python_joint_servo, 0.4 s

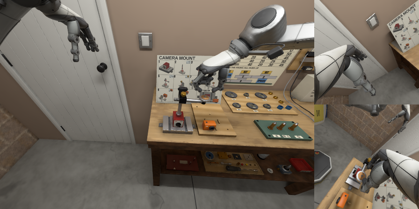R joints 119 76 -116 103 -28 55 114, 524 -163 238, 0 0 -100, 1 100 0, 20, tips 15 25 122, 17 76 124, 7 47 80, -11 44 71. L joints 74 68 -24 119 80 -109 58, 586 292 354, 0 0 -100, -100 0 0, 104, tips 9 10 133, 25 -112 135, 7 -113 135, -11 -113 131. Torso joints 647. Base. Camera 140 5 485, 77 4 -64, 5 -100 0
right.servo_j([2.077, 1.323, -2.022, 1.806, -0.489, 0.957, 1.988])
right.gripper.move(0.020)
right.move_thumb(0.015, 0.025, 0.122)
right.move_index(0.017, 0.076, 0.124)
right.move_middle(0.007, 0.047, 0.080)
right.move_ring(-0.011, 0.044, 0.071)
left.servo_j([1.298, 1.195, -0.422, 2.074, 1.391, -1.910, 1.018])
left.gripper.move(0.104)
left.move_thumb(0.009, 0.010, 0.133)
left.move_index(0.025, -0.112, 0.135)
left.move_middle(0.007, -0.113, 0.135)
left.move_ring(-0.011, -0.113, 0.131)
torso.move(0.647)
base.move(0.000, 0.000, 0.000)

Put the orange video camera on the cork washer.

right.servo_j([2.076, 1.322, -2.022, 1.806, -0.489, 0.957, 1.987])
right.gripper.move(0.059)
right.move_thumb(0.010, 0.001, 0.135)
right.move_index(0.020, 0.104, 0.136)
right.move_middle(0.005, 0.072, 0.124)
right.move_ring(-0.011, 0.044, 0.070)
